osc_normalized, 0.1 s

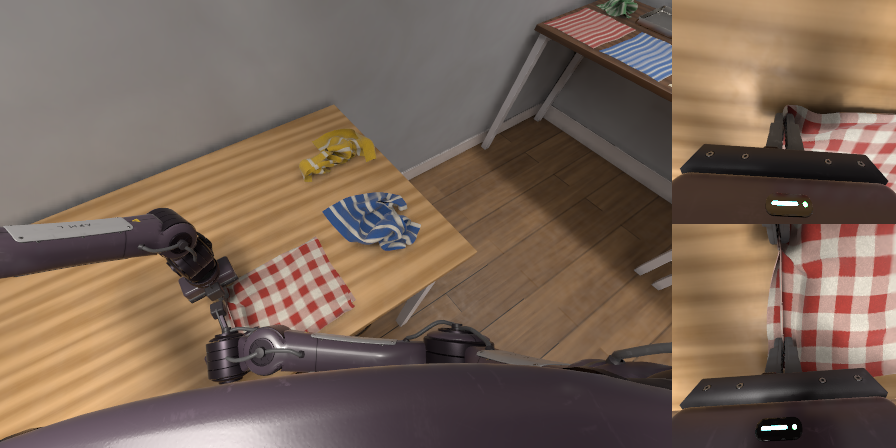R 290 190 839, 26 13 -96, 44 -90 0, 3. L 423 250 839, -1 0 -100, 45 -89 0, 3. Base. Head -6 57. Camera 124 -3 1591, 54 -6 -84, -10 -100 0

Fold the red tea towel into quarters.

[0.008, -0.017, 0.041, 0.000, 0.000, 0.000, 0.92, 0.005, -0.016, 0.039, 0.000, 0.000, 0.000, 0.89, 0.000, 0.000, 0.000, 0.000, 0.000]
